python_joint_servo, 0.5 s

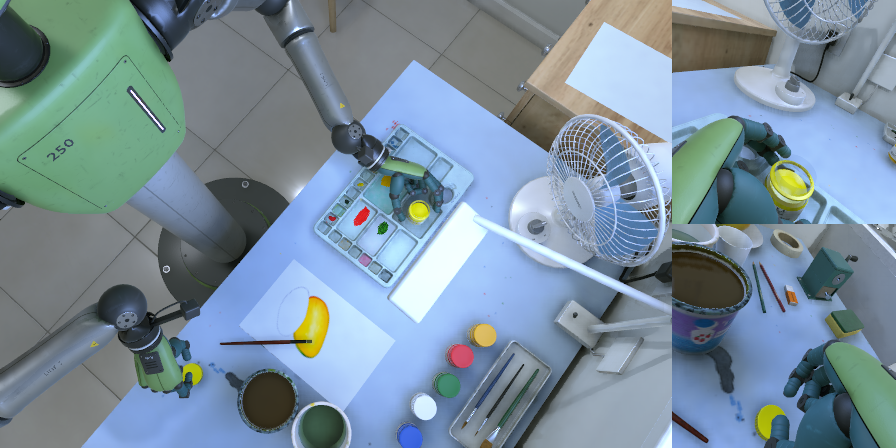R joints 28 57 -76 138 3 -100 119, 336 -226 90, 9 9 -99, 75 -66 1, 10, tips 18 29 106, 17 64 108, 6 44 74, -10 40 67, -21 39 60. L joints -18 38 -16 104 -43 -29 147, 483 318 35, 72 -45 -53, -58 -81 -9, 62, tips 15 -8 124, 23 -85 125, 6 -86 125, -10 -40 66, -21 -38 59. Camera 532 -7 1066, -16 18 -97, 77 64 -1
right.servo_j([0.487, 0.987, -1.328, 2.416, 0.053, -1.753, 2.080])
right.gripper.move(0.010)
right.move_thumb(0.018, 0.029, 0.106)
right.move_index(0.017, 0.064, 0.108)
right.move_middle(0.006, 0.044, 0.074)
right.move_ring(-0.010, 0.040, 0.067)
right.move_little(-0.021, 0.039, 0.060)
left.servo_j([-0.315, 0.656, -0.276, 1.818, -0.758, -0.505, 2.571])
left.gripper.move(0.062)
left.move_thumb(0.015, -0.008, 0.124)
left.move_index(0.023, -0.085, 0.125)
left.move_middle(0.006, -0.086, 0.125)
left.move_ring(-0.010, -0.040, 0.066)
left.move_little(-0.021, -0.038, 0.059)

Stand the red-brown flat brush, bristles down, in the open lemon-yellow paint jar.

right.servo_j([0.482, 0.953, -1.329, 2.397, 0.035, -1.761, 2.091])
right.move_thumb(0.017, 0.029, 0.106)
right.move_middle(0.006, 0.044, 0.075)
right.move_ring(-0.010, 0.041, 0.066)
right.move_little(-0.021, 0.039, 0.059)
left.servo_j([-0.323, 0.669, -0.267, 1.843, -0.727, -0.516, 2.549])
left.move_thumb(0.015, -0.009, 0.124)
left.move_little(-0.021, -0.039, 0.059)
